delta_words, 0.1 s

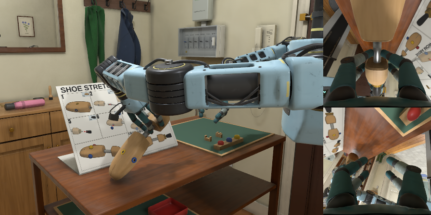R 174 237 987, -39 72 -57, 92 30 -25, 40, tips 19 -28 131, 19 28 131, -19 28 131, -19 -28 131. L -34 240 859, 51 81 30, -59 7 81, 11, tips 18 14 130, 19 -14 131, -19 -32 131, -19 31 130. Base. Camera 387, 0 21 98, 100 0 0

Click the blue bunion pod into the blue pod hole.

R right 57 down 38 away 42 tipnear 4 cw 4 tipright 11 open 1t500499500i500500500m500500500r500500500 L right 20 down 8 away 33 tipnear 2 ccw 1 tipleft 3 close 11t500482491i499527485m499532489r499467487 B500500500
